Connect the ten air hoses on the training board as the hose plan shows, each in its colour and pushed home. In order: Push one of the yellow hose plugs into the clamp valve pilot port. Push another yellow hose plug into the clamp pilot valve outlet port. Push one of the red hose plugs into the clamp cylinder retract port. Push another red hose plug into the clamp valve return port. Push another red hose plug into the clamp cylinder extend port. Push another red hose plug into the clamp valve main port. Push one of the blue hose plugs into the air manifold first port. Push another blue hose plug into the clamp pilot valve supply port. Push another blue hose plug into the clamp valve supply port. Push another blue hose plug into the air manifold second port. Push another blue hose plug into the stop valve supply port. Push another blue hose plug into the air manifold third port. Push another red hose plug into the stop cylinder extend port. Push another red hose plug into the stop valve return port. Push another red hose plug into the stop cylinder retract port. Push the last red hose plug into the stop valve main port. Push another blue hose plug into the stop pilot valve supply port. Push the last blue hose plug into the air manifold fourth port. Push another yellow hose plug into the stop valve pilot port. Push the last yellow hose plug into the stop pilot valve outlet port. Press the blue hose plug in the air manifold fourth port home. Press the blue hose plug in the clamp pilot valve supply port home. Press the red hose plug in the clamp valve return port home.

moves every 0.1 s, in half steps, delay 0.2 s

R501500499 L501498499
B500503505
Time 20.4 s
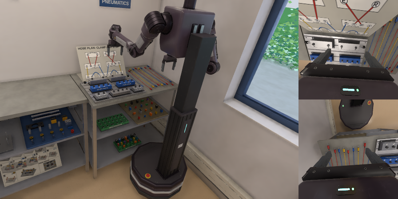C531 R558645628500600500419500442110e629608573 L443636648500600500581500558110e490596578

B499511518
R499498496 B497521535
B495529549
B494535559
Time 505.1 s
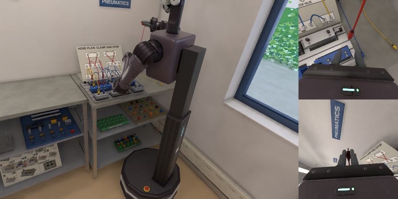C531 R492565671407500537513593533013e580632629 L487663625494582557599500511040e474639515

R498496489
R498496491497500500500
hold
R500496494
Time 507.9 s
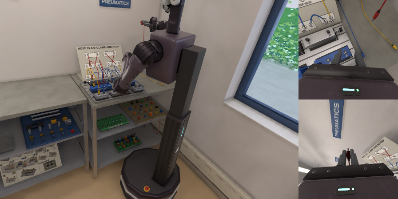C531 R491564668407501535512595529013e580631630 L487663625494582557599500511040e474639515

hold
hold
hold
hold
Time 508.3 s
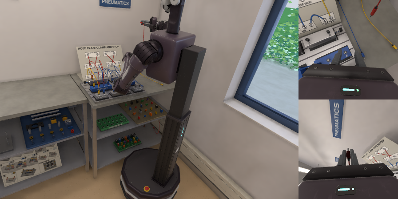C531 R491564668407501535512595529013e580631630 L487663625494582557599500511040e474639515

hold
hold
hold
hold
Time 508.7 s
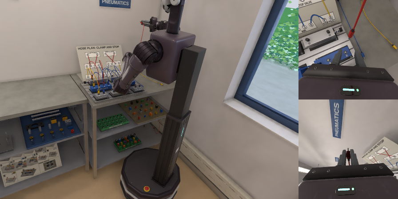C531 R491564668407501535512595529013e580631630 L487663625494582557599500511040e474639515

hold
hold
hold
hold
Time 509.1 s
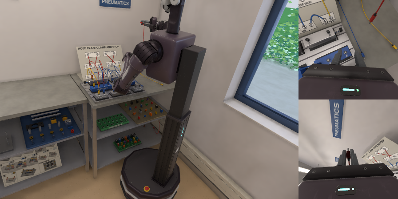C531 R491564668407501535512595529013e580631630 L487663625494582557599500511040e474639515

hold
hold
hold
hold
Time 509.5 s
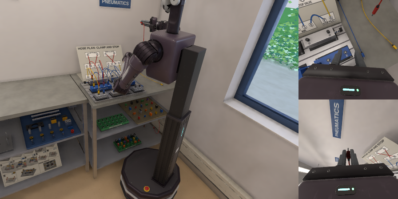C531 R491564668407501535512595529013e580631630 L487663625494582557599500511040e474639515

hold
hold
hold
hold
